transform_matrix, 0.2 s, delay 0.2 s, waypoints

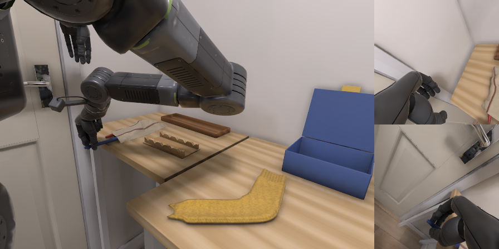R 404 -136 9, 7 -10 -99, 80 61 0, 5, tips 15 35 124, 23 55 125, 6 56 125, -11 43 56, -22 42 51. L 519 -118 262, 0 0 -100, -100 -5 0, 40, tips 15 -19 124, 21 -74 125, 4 -75 125, -12 -75 122, -28 -77 109. Base. Camera -242 -285 273, 93 -22 -30, -22 -97 3
right matrix: -0.602 0.795 0.075 0.404 0.789 0.606 -0.100 -0.136 -0.125 -0.001 -0.992 0.009; gripper: 0.005; thumb: 0.015 0.035 0.124; index: 0.023 0.055 0.125; middle: 0.006 0.056 0.125; ring: -0.011 0.043 0.056; little: -0.022 0.042 0.051
left matrix: 0.048 -0.999 0.002 0.519 -0.999 -0.048 0.005 -0.118 -0.005 -0.002 -1.000 0.262; gripper: 0.040; thumb: 0.015 -0.019 0.124; index: 0.021 -0.074 0.125; middle: 0.004 -0.075 0.125; ring: -0.012 -0.075 0.122; little: -0.028 -0.077 0.109
base: 0.000 0.000 0.000

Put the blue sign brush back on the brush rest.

right matrix: -0.611 0.791 0.039 0.390 0.789 0.612 -0.053 -0.117 -0.066 -0.001 -0.998 0.016; gripper: 0.000; thumb: 0.016 0.045 0.121; index: 0.023 0.051 0.123; middle: 0.006 0.051 0.123
left matrix: 0.033 -0.999 0.001 0.519 -0.999 -0.033 0.003 -0.117 -0.003 -0.001 -1.000 0.262; middle: 0.004 -0.074 0.125; little: -0.028 -0.078 0.109
base: 0.000 0.000 0.001
